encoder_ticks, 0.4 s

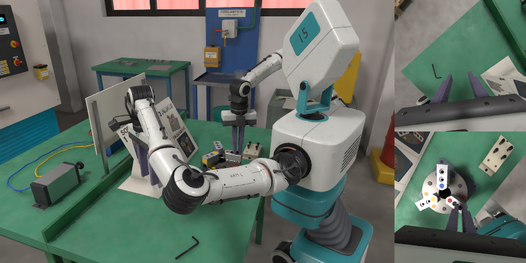R joints 142 3 -114 101 141 -69 120, 329 36 138, 0 0 -100, -68 -73 0, 11. L joints 136 74 -107 97 106 -115 -75, 380 440 199, 0 0 -100, 99 -16 0, 50. Torso joints 279. Base. Camera -234 885 697, 61 -67 -42, -74 -67 -2
3659,2079,751,3199,3653,1268,3408,11,3596,2890,825,3147,3255,737,1196,50,279,0,0,2048

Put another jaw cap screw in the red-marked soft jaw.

3663,2077,747,3198,3659,1270,3579,22,3595,2891,825,3149,3254,739,1196,50,280,0,0,2048
